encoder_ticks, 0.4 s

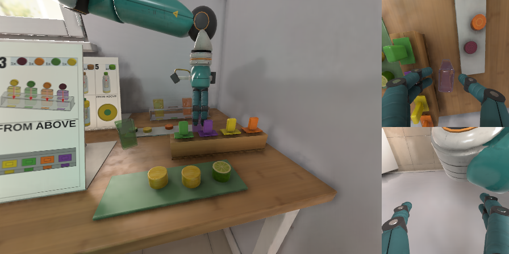R joints 161 -4 48 135 22 103 -7, 132 -310 430, 20 -9 -97, 44 90 1, 126, tips 0 -75 146, 12 74 147, -12 74 147. L joints 75 96 -61 120 -88 76 95, 415 356 79, 0 0 -100, 64 77 0, 49, tips 0 34 146, 12 -33 146, -12 -33 147. Torso joints 411. Base. Head 52 24. Camera 157 72 214, 57 72 -41, 78 -62 0
3879,2003,2598,3584,2299,3218,1972,126,0,-75,146,12,74,147,-12,74,147,2906,3135,1352,3411,1042,2912,3128,49,0,34,146,12,-33,146,-12,-33,147,411,0,0,2048,2635,2321

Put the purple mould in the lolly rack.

3879,2003,2598,3584,2299,3218,1972,126,0,-75,146,12,74,147,-12,74,147,2900,3131,1349,3411,1035,2905,3131,32,0,23,146,12,-23,146,-12,-22,147,411,0,0,2048,2635,2321
